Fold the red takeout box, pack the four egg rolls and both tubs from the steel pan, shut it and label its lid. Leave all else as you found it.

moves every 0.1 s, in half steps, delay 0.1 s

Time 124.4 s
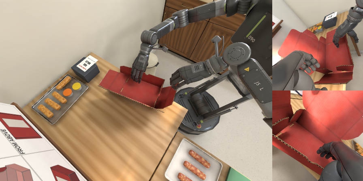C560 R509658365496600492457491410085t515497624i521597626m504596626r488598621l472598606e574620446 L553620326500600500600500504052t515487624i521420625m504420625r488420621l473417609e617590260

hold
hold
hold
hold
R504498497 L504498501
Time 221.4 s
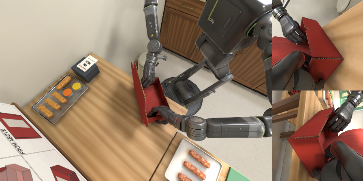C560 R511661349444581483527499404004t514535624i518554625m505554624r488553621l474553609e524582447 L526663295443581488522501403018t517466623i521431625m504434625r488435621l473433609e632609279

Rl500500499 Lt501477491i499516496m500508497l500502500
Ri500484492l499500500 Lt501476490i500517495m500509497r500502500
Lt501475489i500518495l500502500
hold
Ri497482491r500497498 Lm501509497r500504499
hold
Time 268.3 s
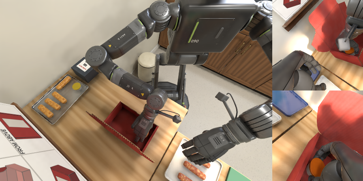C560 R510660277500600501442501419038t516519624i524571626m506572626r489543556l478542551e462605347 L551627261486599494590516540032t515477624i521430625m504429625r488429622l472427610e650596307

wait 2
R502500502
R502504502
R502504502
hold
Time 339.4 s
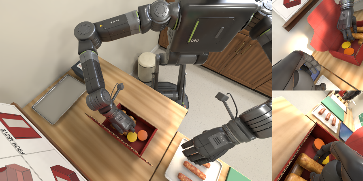C560 R488656288497600502581504441030t514526624i524572625m506571625r490543556l478542551e449595372 L551627261486599494590516540032t515477624i521430625m504429625r488429622l472427610e650596307

hold
hold
Rt500501501
hold
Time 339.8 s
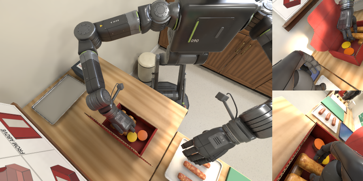C560 R488656288497600502581504441033t514524624i524571625m506572625r490543556l478542551e449595372 L551627261486599494590516540032t515477624i521430625m504429625r488429622l472427610e650596307

Rt500501500
hold
R502494502
R502476502
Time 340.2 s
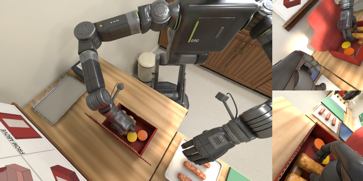C560 R488656288497600502581504441033t514524624i524571625m506572625r490543556l478542551e449595372 L551627261486599494590516540032t515477624i521430625m504429625r488429622l472427610e650596307

R503454504
R504430511500506500500t500498500r500499502l500499501
R503418518499514496500t500497500i500501500r500499504l500499503
R492430522497536492500l501498506
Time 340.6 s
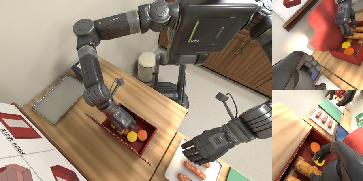C560 R489645289497600502579504439033t514524624i524571625m506572625r490542557l478541551e448593374 L551627261486599494590516540032t515477624i521430625m504429625r488429622l472427610e650596307

R478452524496556487500r500499506
R472472523495568485500l500499502
R469480522495568485500r500499505l500500502
R471484521495568483500r500500502
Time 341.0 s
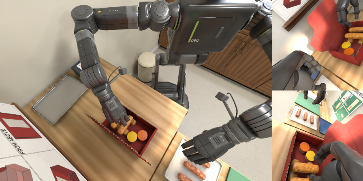C560 R484637293506600498548495412036t514522624i524572625m506572625r490541563l478539556e446585387 L551627261486599493590516540032t515477624i521430625m504429625r488429622l472427610e650596307

R471486521495570483500r500500502
R472488523495570485500l500500502e506476556
R471486521495568485500
R471486521493568485500
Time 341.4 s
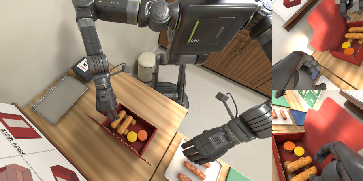C560 R477634297515598489499489401036t514522624i524572625m506572625r490540566l478539558e447579399 L551627261486599494590516540032t515477624i521430625m504429625r488429622l472427610e650596307

R472488523495570485500
R472488523495570485500
R471486521493570483500
R471486521493570483500
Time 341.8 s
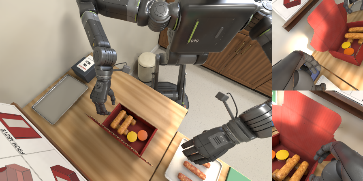C560 R470631302517595475445488418036t514522624i524572625m506572625r490540566l478539559e449576408 L551627261486599493590516540032t515477624i521430625m504429625r488429622l472427610e650596307

R471486521495568483500
R465486520494566479500
R454484516491560473500e502508512
R438480503484532464500
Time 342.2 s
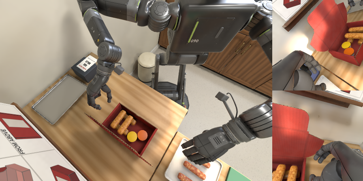C560 R462629305517591461412497453036t514522624i524572625m506572625r490540566l478539559e449576409 L551627261486599493590516540032t515477624i521430625m504429625r488429622l472427610e650596307

R425478491477500459500
R435480487476480468500
R455484485480470479500
R467486485482468487500e501504506
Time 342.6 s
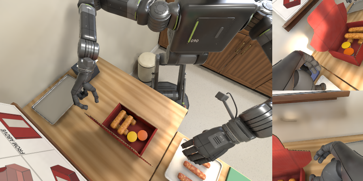C560 R451625303539579452415510448036t514522624i524572625m506572625r490540566l478539559e451574417 L551627261486599493590516540032t515477624i521430625m504429625r488429622l472427610e649596307

R467488483482468487500e495528497
R466488481482468487500e492544489
R468490481483468487500e490552479
R473488482483468487500e489548469
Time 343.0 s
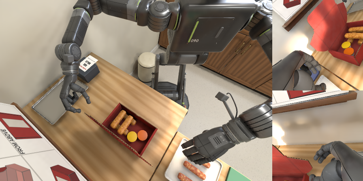C560 R444623300557568454431510428036t514522624i524572625m506572625r490540566l478539559e450579416 L551627261486599493590516540032t515477624i521430625m504429625r488429622l472427610e650596307

R484488489486476492500e491532473
hold
hold
R504496501
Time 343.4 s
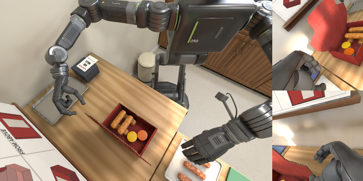C560 R441622297567562458442507419036t514522624i524572625m506572625r490540566l478539559e449586412 L551627261486599493590516540032t515477624i521430625m504429625r488429622l472427610e650596307

hold
R504498497 L502498500
R505498495 L506498499 B500500498
R509498492500498500500 L510498500500498500500 B500500496
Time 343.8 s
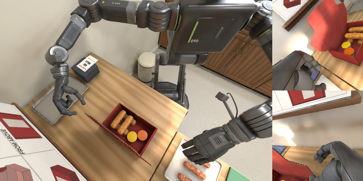C560 R441622297566562457441507419036t514522624i524572625m506572625r490540566l478539559e449586411 L551627261486599493590516539032t515477624i521430625m504429625r488429622l472427610e650596307

R510498490500496500500 L514498500500496500500 B500501493
R512496486500496500500 L516498499 B501501492
R513496482500496500500 L518498497500496500500 B501501490
R516498477500496500500 L522498496500496500500 B501501489
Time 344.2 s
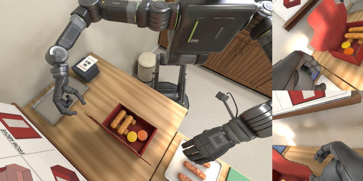C560 R441621297567562458442507419036t514522624i524572625m506572625r490540566l478539559e449586412 L551627261486599493590516540032t515477624i521430625m504429625r488429622l472427610e650596306

R516498475500496500500 L524500496500494500500 B500502487
R520496472500494500500 L526498496500494500500 B500502485
R522496472500494500500 L528498497500494500500 B501502484
R523496468500492500500 L532496497500492500500 B501502482
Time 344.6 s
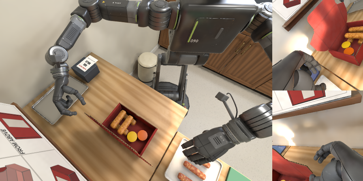C560 R441622297567561458442508419036t514522624i524572625m506572625r490540566l478539559e449586411 L551627261486599493590516540032t515477624i521430625m504429625r488429622l472427610e651596304

R524498463500492500500 L534498494500492500500 B501502481
R526498461498492500500 L535498494500492500500 B501502480
R528498461498492500500 L536498496500492502500 B501502479
R528496461500492502500 L539498493500492500500 B501502478
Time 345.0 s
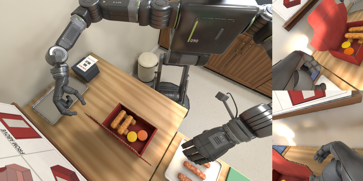C560 R441622297567561458442507419036t514522624i524572625m506572625r490540566l478539559e449586411 L551627261486599493590516540032t515477624i521430625m504429625r488429622l472427610e653597301

R529496458500492502500 L541498493500490500500 B501502477
R529496456500490500500 L542498495500490500500e531490505 B501502477
R529498454500490500500 L542500495500490500500e534492506 B501503476
R531498454500490500500 L541498493500490500500 B501503476
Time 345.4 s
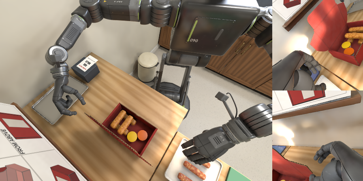C560 R441622297567561458442507419036t514522624i524572625m506572625r490540566l478539559e450585411 L551627261486599493590516540032t515477624i521430625m504429625r488429622l472427610e654596297

R533498456500492500500 L543498492500490500500 B502503476
R531496456500492500500 L544498494500492500500 B502502476
R529496454500490500500 L542498495500492500500 B501503475
R531496454500490500500 L541498493500490500500 B501503476
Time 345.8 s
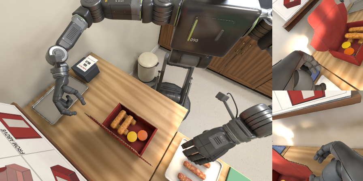C560 R441622297566562458441508419036t514522624i524572625m506572625r490540566l478539559e451585410 L551627261485599493591516539032t515477624i521430625m504429625r488429622l472427610e656596292

R531496458500490500500 L542496495500490500500 B501503476
R529496458498492502500 L542498495500490500500 B501502477
R527498459498492502500 L539498493500490500500 B501502478
R527498459500492500500e499496458 L538498495500492500500 B501502479
